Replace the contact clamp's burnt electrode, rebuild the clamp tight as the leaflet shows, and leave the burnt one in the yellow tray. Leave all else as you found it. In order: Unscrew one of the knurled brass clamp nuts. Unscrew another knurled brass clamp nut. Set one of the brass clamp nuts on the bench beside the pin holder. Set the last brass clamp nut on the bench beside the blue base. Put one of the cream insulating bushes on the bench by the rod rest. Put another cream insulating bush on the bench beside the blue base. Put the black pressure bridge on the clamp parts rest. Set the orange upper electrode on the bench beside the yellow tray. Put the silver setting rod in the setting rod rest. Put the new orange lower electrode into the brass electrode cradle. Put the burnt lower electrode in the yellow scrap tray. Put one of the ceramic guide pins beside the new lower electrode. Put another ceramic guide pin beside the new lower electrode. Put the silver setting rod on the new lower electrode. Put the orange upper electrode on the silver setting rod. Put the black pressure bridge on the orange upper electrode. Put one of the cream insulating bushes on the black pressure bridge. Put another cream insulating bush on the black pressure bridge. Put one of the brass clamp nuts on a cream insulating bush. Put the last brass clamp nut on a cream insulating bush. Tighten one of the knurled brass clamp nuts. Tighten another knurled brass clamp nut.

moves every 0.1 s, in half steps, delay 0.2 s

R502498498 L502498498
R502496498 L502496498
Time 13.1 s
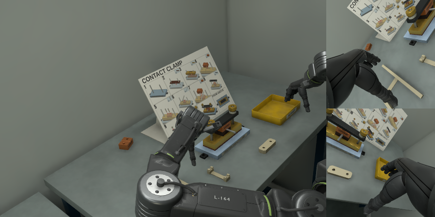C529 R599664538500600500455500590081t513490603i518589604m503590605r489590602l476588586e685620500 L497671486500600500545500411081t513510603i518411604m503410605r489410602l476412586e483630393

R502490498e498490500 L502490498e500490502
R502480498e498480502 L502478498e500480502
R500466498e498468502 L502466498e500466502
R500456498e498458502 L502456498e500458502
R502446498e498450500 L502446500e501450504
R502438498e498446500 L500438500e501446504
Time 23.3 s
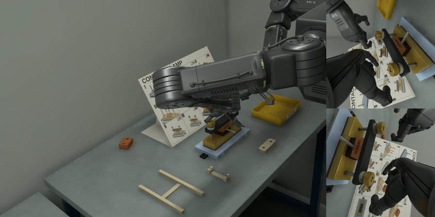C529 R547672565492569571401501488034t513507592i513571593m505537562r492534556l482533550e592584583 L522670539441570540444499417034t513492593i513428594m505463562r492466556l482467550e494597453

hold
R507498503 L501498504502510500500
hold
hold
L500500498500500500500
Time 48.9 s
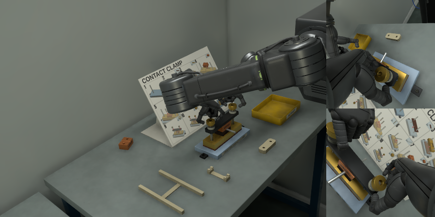C529 R547677566511599493416513553029t513509591i513566591m505536562r492534555l482533550e630622591 L522677540487599498403487478029t513489591i513432591m505463562r492466556l482467550e500607470

Rt501504500i501495500 Li501505500
Rt501504500i501495500 Li501505500
Ri501495500 Lt500498500i500505500
Rt500502500i500501500 Lt500498500i500505500
Rt500503500i500501500 Lt500498500i499500500
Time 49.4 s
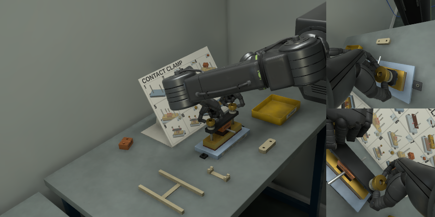C529 R547677566512599492417514555020t514516590i514560592m505536562r492534555l482533550e629622590 L522677540486599499402486489020t514484591i514440591m505463562r492466556l482467550e501607472

Rt499500500i500498500 Li500499500
Rt500504499i501493498m500500499r500500499l500500499 Lt500498499i500503499m500500499r500500499
Rt500507498i501490497m500500497r500500497l501500498 Lt500494498i501508497m500500497r500500497l500500498
Rt501509497i502490496 Lt501492497i502511496
Rt501509497i502490496m500500497l501501498 Lm500500497l501500498
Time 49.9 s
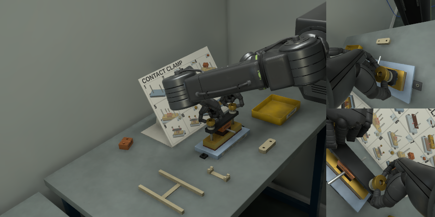C529 R547677566512599492417514555017t514518590i514559592m505536562r492534555l482533549e629622590 L522677540486599499402486489018t514482591i514441591m505463562r492466555l482467550e501607472

R502496498500492500500t501509498i502489496m500500497r500500498l501500498 L502498498500492500500t501491498i502511496m500500497r500500498l501500498e498494500
R499492496500454500500r500500498 L500494498500452500500r500500498e489488477
R499488496500408500500m500500497r500500498l500500498 L500488498500408500500t500492498m500500497r500500498l500500498
R499488496500378500500 L497488496500378500500r500500498l500500498
R502490498498366502500m500500498r500500498l500500498e502440526 L497490496502366500500
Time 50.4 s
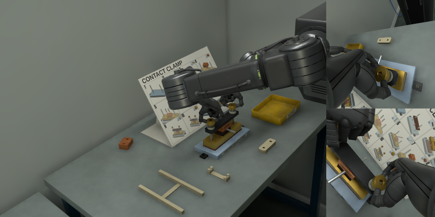C529 R547677566513599494410515542016t514519590i514559592m505536557r492534551l483533546e631619592 L522677541486599496405485474016t514481590i514442592m505463557r492466552l483467547e499605468

R500494498498362502500 L499494496502362500500m500500498r499500498l500499498
R500494498498362502500m500501498r500501498l500501498 L499496494504360499500
R499494496498362502500 L501496494504360499500
R501494496498362502500 L503496495504360499500m500499498r500499499l500499499
R501494496496360503500 L501496496504360501500
